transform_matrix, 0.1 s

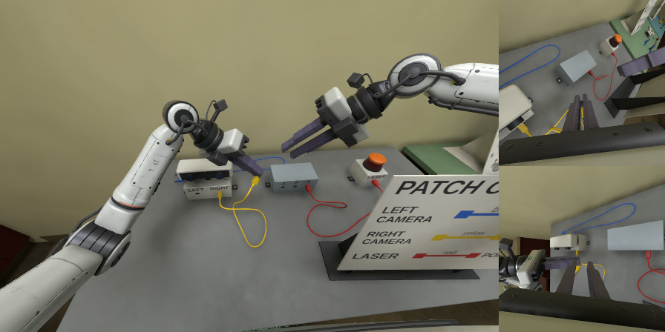R 489 -140 263, 20 63 -75, -12 -75 -65, 26. L 486 -51 186, 7 -64 -77, -46 -70 54, 7. Base. Head -4 46. Camera 150 -5 557, 70 -5 -72, -7 -100 0
right matrix: 0.973 -0.124 0.195 0.489 -0.221 -0.746 0.628 -0.140 0.068 -0.654 -0.753 0.263; gripper: 0.026
left matrix: 0.885 -0.461 0.071 0.486 -0.315 -0.702 -0.639 -0.051 0.344 0.543 -0.766 0.186; gripper: 0.007
base: 0.000 0.000 0.000
head: -0.067 0.800

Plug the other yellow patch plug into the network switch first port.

right matrix: 0.973 -0.123 0.195 0.487 -0.220 -0.746 0.629 -0.130 0.068 -0.655 -0.753 0.263
left matrix: 0.943 -0.323 0.080 0.494 -0.188 -0.714 -0.674 -0.043 0.275 0.621 -0.734 0.196; gripper: 0.000
head: -0.065 0.797
